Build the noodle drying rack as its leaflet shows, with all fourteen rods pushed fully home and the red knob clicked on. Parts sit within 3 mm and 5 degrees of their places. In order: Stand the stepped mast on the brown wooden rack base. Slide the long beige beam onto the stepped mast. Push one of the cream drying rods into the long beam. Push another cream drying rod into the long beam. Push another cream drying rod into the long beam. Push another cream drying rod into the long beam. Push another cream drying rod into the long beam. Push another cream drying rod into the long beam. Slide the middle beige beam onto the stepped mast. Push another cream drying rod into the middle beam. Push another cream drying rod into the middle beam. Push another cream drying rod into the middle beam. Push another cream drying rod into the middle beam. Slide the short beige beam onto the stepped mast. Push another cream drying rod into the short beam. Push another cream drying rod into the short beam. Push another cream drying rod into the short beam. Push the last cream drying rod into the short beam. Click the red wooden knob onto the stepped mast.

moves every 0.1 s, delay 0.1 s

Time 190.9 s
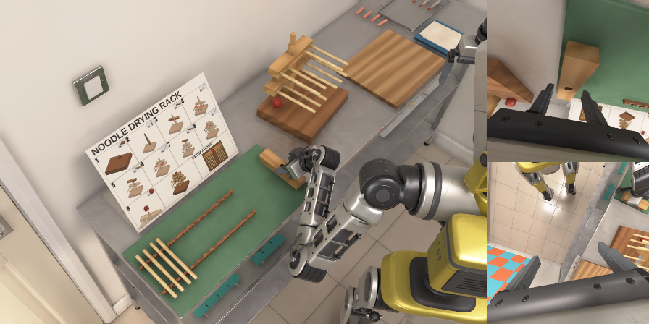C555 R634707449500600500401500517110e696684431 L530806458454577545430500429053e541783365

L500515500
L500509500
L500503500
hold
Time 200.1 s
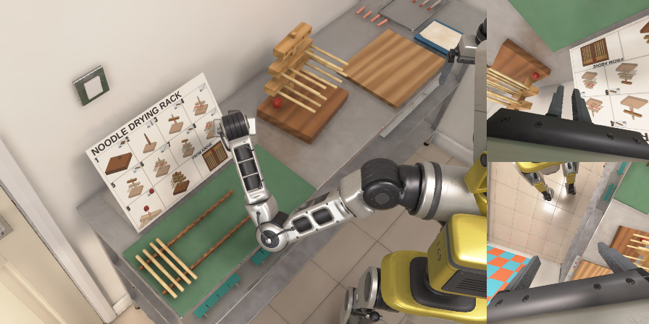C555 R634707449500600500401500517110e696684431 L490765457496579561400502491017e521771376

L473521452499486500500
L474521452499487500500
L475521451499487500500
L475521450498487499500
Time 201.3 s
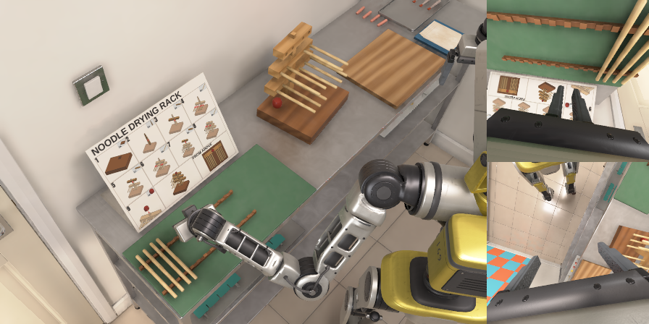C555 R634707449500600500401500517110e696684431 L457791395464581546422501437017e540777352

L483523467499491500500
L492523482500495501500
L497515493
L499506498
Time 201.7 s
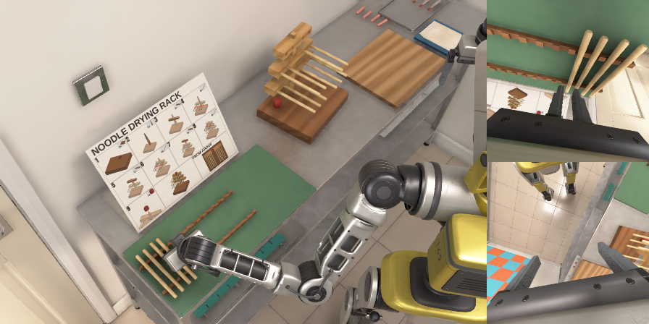C555 R634707449500600500401500517110e696684431 L451800383459582541430500429017e542777351

hold
hold
L501509501499500500500
L502518500
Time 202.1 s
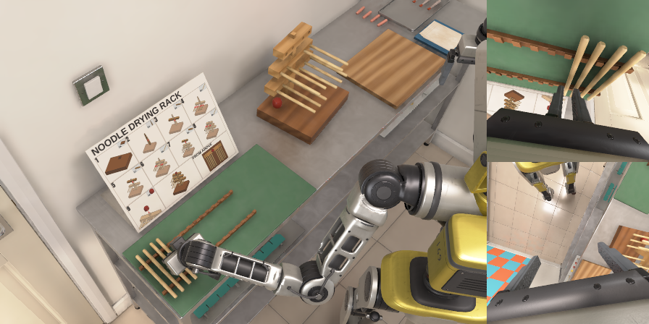C555 R634707449500600500401500517110e696684431 L451802383459582540430500429017e542778352

L502521500e505507506
L501518500
L500512499
L499504500
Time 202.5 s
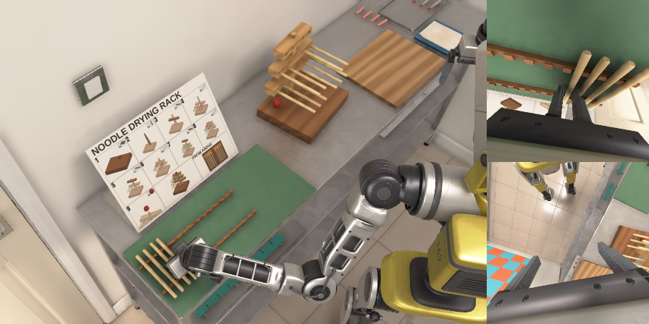C555 R635707449500600500401500517110e696684431 L452809383459582540430499429017e544780353

hold
L500499500500500500483
L500500500
hold
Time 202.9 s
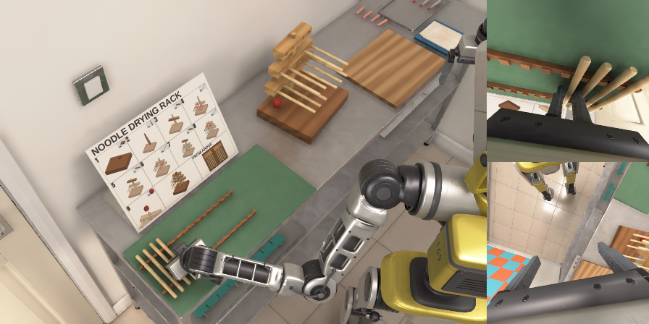C555 R634707449500600500401500517110e696684431 L451810383459582540430499429009e544780354

hold
L500498500
L501489502500500499500
L504478505
L514474517501499497500
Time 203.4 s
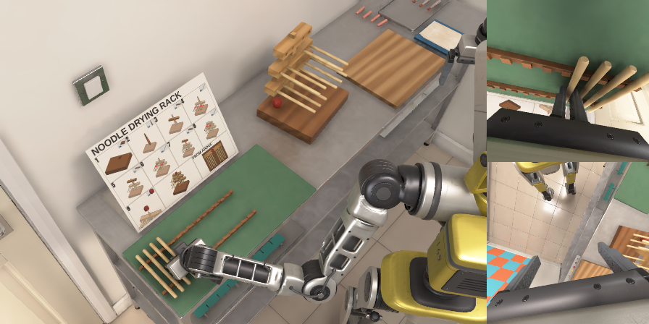C555 R634707449500600500401500517110e696684431 L452807383459582540430500429009e544779353

L525475529503499494500
L532478538504499492500
L534481541504499491500
L534482540504499491500e500507516
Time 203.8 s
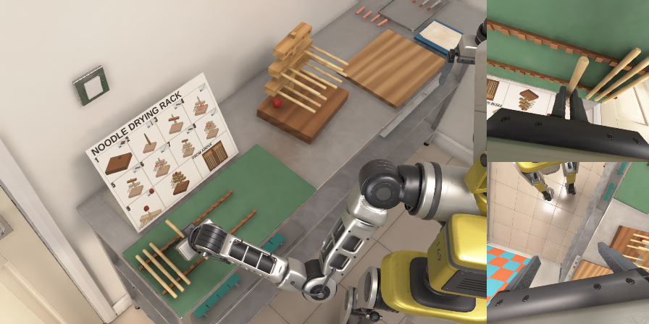C555 R634707449500600500401500517110e696684431 L463797396465584542432508427009e545781355

L534482539504499491500
L534482539504498491500e497503509
L535482539505498491500e494496496
L535482540505499492500e492493493
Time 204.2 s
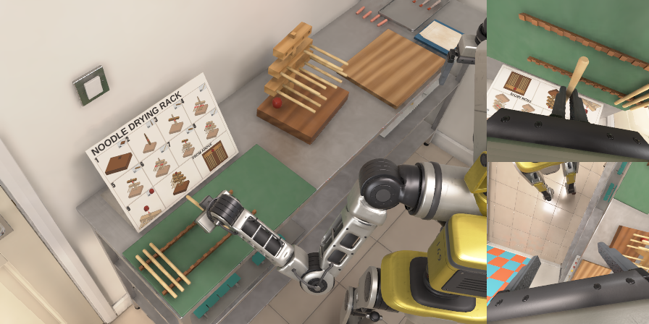C555 R634707449500600500401500517110e696684431 L477789412475585546436521426009e544782359

L535483541505499492500e489492495
L535482542505499493500e486491498
L536481542506499493500e486493503
L537480542507499493500e486497512
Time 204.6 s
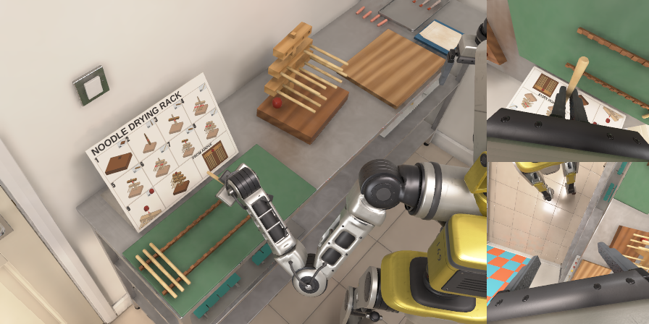C555 R634707449500600500401500517110e696684431 L492781429482584551440532427009e538779358

L536480541507499494500e483495512
L534480540507499494500e483495516
L533480540507498495500
L533481541507498495500
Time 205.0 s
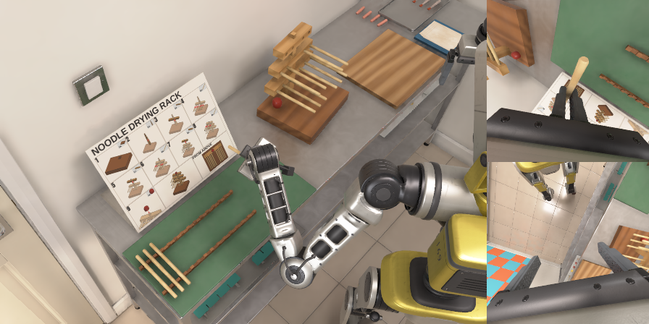C555 R634707449500600500401500517110e696684431 L506774445488581558445543429009e533777363

L534482541508498496500
L534481542509498496500
L534480542509498497500
L533480542509498497500
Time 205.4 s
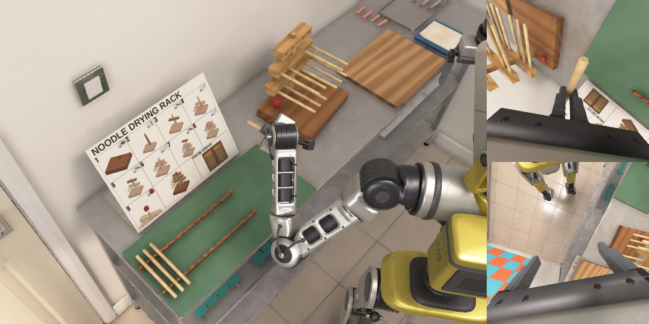C555 R634707449500600500401500517110e696684431 L520766462490574566450554432009e528778377

L531481542509498498500
L532481542509498498500
L533481542510498498500
L533483542510498497500
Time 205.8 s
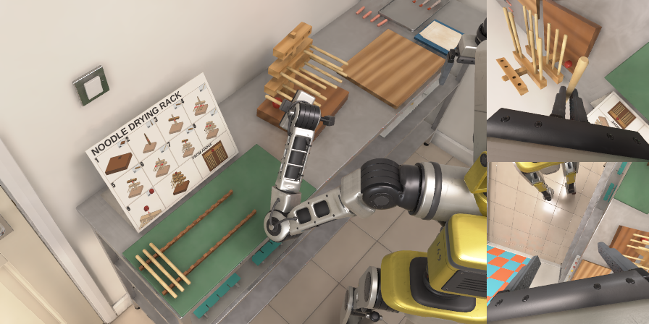C555 R634707449500600500401500517110e696684431 L534758480490566575454564438009e525775393

L532484542509498497500
L532487542508498497500
L532489542508499496500
L532492544508499496500e528504536
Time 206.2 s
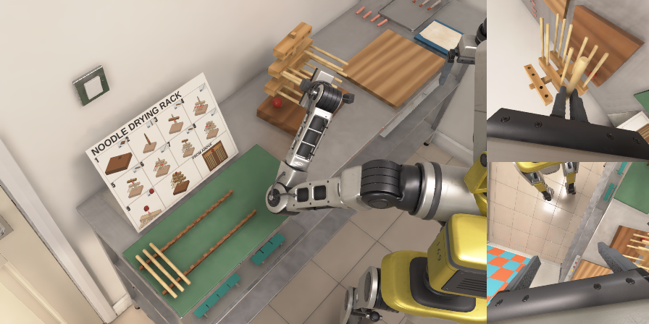C555 R634707449500600500401500517110e696684431 L548751498490556582459573445009e527772410

L533495546508499496500
L534497547507499496500
L533498547506499495500
L531499546506499495500
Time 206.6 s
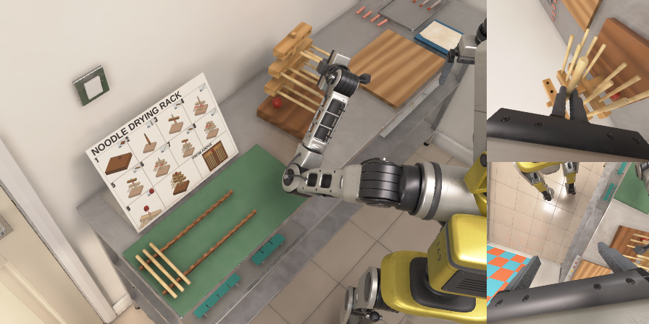C555 R634707449500600500401500517110e696684431 L564748519491547588466581453009e544773428

L527500544506500496500
L513501535504500497500
L499502524502500498500e504494508
L494502513
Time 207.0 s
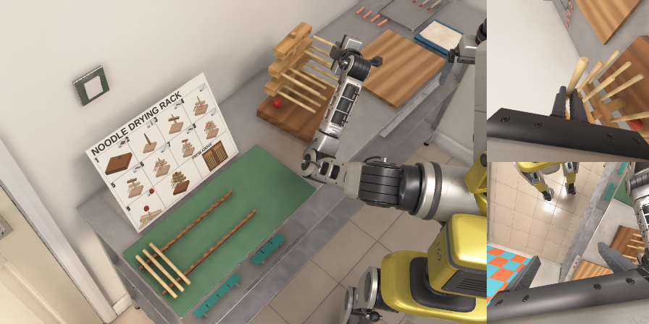C555 R634707449500600500401500517110e696684431 L572748535493541591470586458009e552771435

L495501505
L498501501
L499501500500500500500
hold
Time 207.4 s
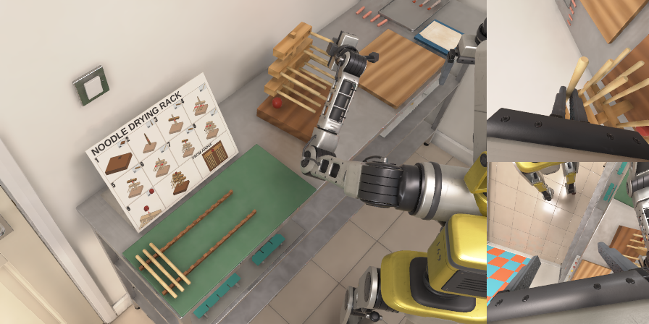C555 R634707449500600500401500517110e696684431 L570748538493541591471586459009e551770436

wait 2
L499501501
L497502503
L495501504
L495499504500499500500
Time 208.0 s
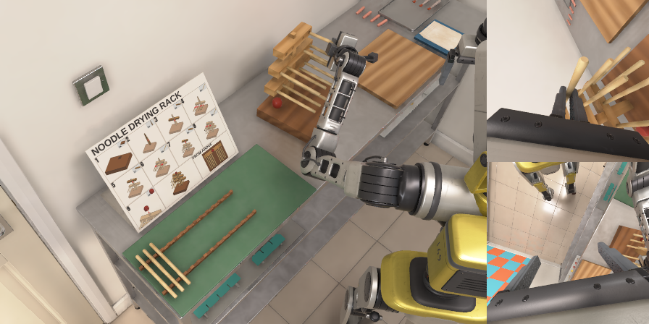C555 R634707449500600500401500517110e696684431 L569749539493541591471586459009e551770436

L495498503
L495499504
L494499504500499500500
L495499504
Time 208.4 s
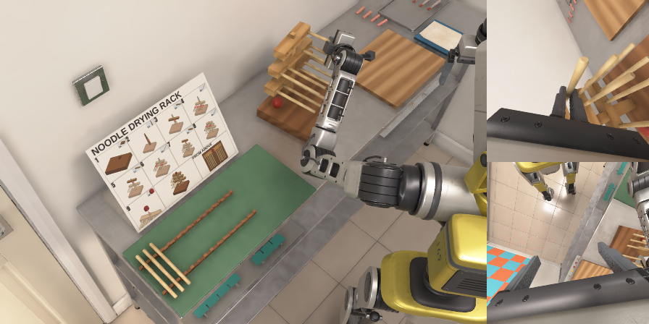C555 R634707449500600500401500517110e696684431 L568748540493541591471586459009e551769437

L496499503
L496500503500499499500
L495500504
L495500504
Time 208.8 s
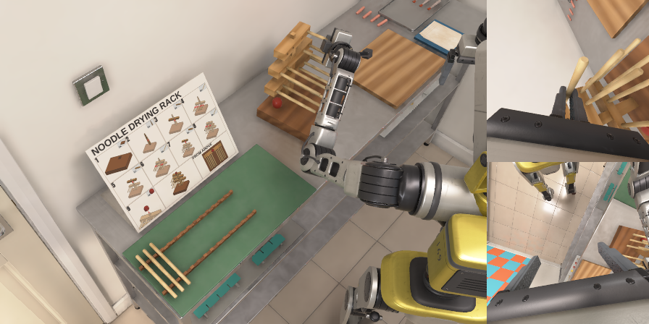C555 R634707449500600500401500517110e696684431 L566748542492541591472587458009e551768437

L495500504500499500500
L495500504
L496500504500499500500
L496500504
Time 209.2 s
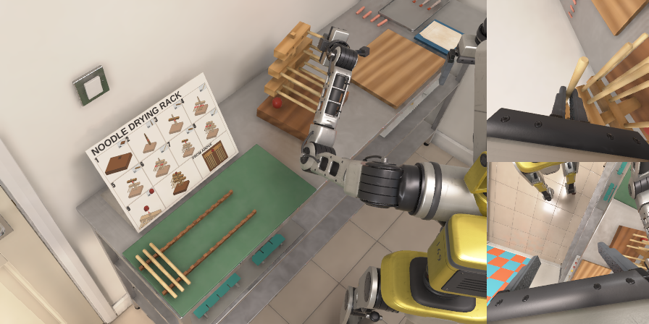C555 R634707449500600500401500517110e696684431 L564748544491541591473587458009e551767438

L496500503
L497500502
L499501501
L501501499501500501500
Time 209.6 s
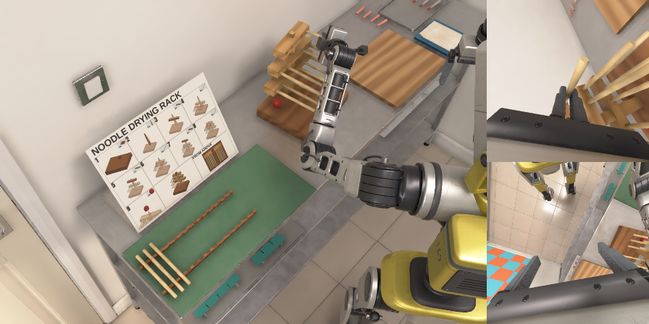C555 R634707449500600500401500517110e696684431 L563748545491541591473587458009e551767438

L503502498501500502500
L503502498
L502501499
hold
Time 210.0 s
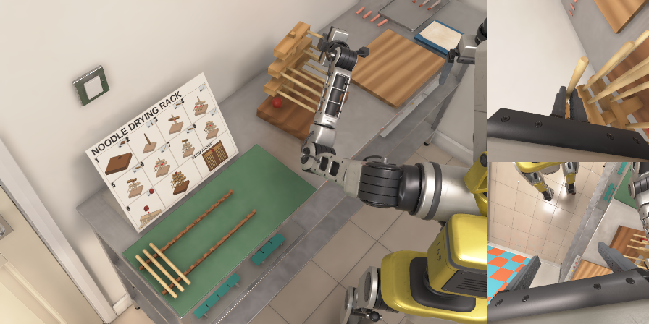C555 R634707449500600500401500517110e696684431 L564748544490540591472587459009e551768438

L500500500500500500500
hold
L500500500500500500514
L500500500500500500510
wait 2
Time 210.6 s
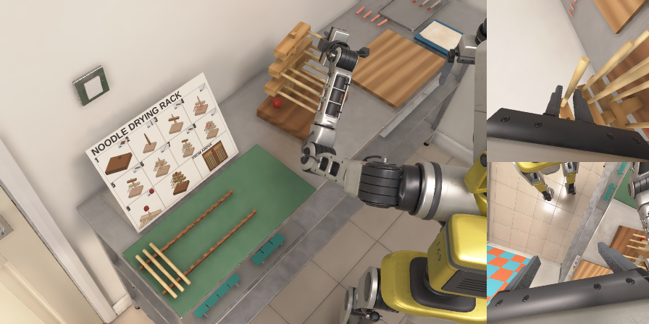C555 R634707449500600500401500517110e696684431 L564748544490540591472587459019e551768438

L499499499
L494495492
L487491483500500501500
L478489471498500502500e476500486
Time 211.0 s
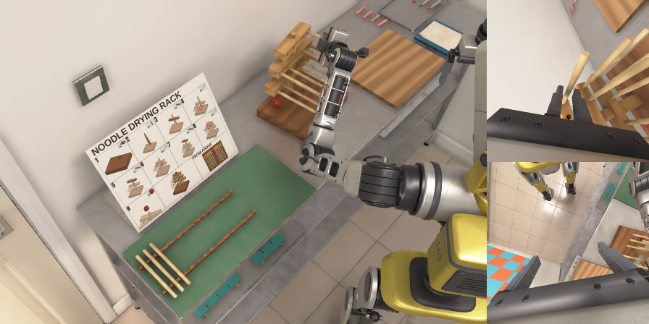C555 R634707449500600500401500517110e696684431 L562747542490540591472587459019e550768437

L473489462495501503500
L469490456494501504500
L468492455493501505500
L467494454493502505500
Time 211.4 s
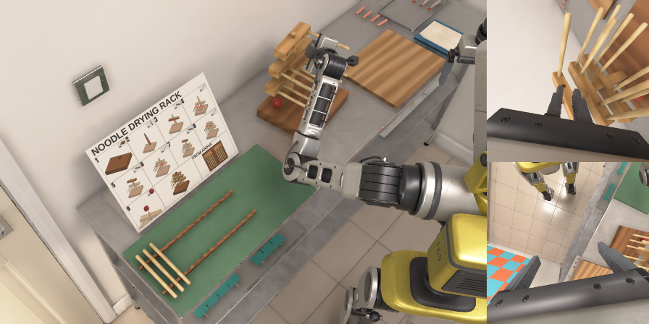C555 R634707449500600500401500517110e696684431 L548742523488546588466581453019e535768427

L466496454493502505500
L466499454493501505500
L466502454492501505500
L467505455492501506500
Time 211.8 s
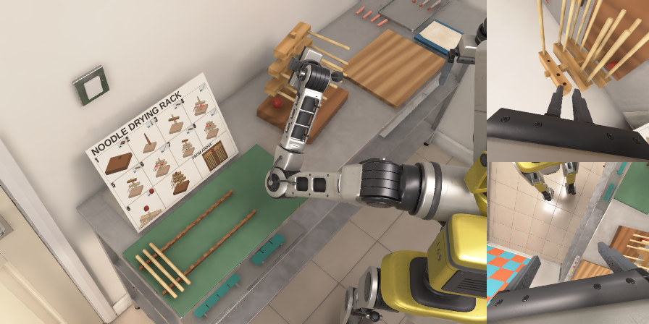C555 R634707449500600500401500517110e696684431 L534741503487554583459574446019e524767414

L467508456492501506500
L467511456493501505500
L468515456493501505500
L469519457492501505500
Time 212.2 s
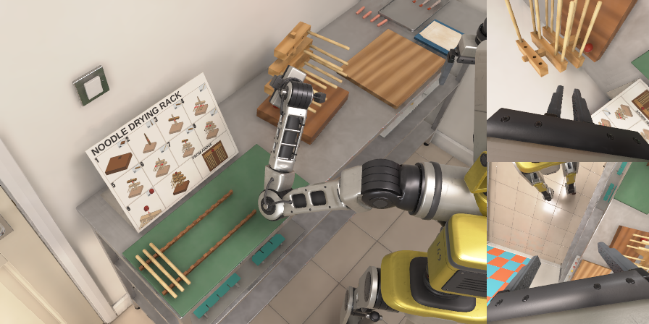C555 R634707449500600500401500517110e696684431 L520745485484560578452564440019e522771400

L469521457492501505503
L469523456493501505500
L469523455493501505497
L469523455493501505500e511509463
